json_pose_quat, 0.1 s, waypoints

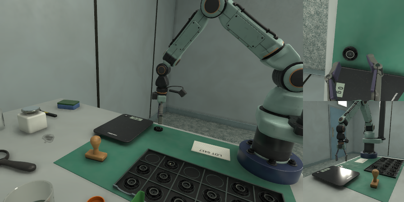R 390 -27 59, -1 0 -100, -44 90 0, 54. Camera 142 593 338, 41 -86 -30, -89 -44 6
{"arm": {"position": [0.390, -0.027, 0.059], "rotation": [0.003, 0.227, -0.974, 0.000], "gripper": 0.054}}

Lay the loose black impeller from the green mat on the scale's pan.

{"arm": {"position": [0.396, -0.035, 0.047], "rotation": [-0.001, 0.177, -0.984, 0.000]}}
